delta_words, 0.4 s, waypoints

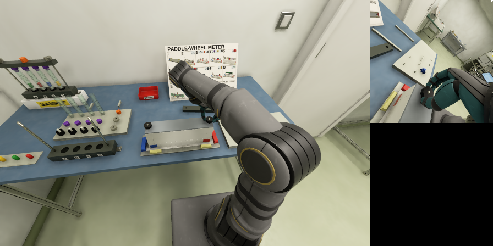R 97 391 387, 0 100 0, 99 0 -10, 22, tips 13 23 104, 21 57 105, 6 58 105. Base. Head -7 47. Camera 528, 0 73 68, 100 0 0

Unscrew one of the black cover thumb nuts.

R left 1 up 1 ccw 45 close 15t501517495i498491497m500490497 B500500500
